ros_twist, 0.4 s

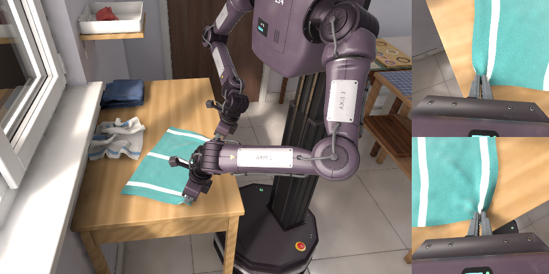R 247 -103 787, 27 -23 -94, -63 -77 1, 4. L 444 132 785, 23 -20 -95, -64 -77 0, 3. Base. Camera 633 753 1577, -29 -72 -64, -93 37 0

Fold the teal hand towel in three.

right_twist: {linear: {x: -0.010, y: 0.009, z: -0.014}, angular: {x: 0.03, y: 0.03, z: 0.00}}
right_gripper: {position: 0.001}
left_twist: {linear: {x: -0.011, y: 0.008, z: -0.015}, angular: {x: 0.02, y: 0.02, z: 0.00}}
left_gripper: {position: 0.000}
cmd_vel: {linear: {x: 0.000, y: 0.000}, angular: {z: 0.000}}
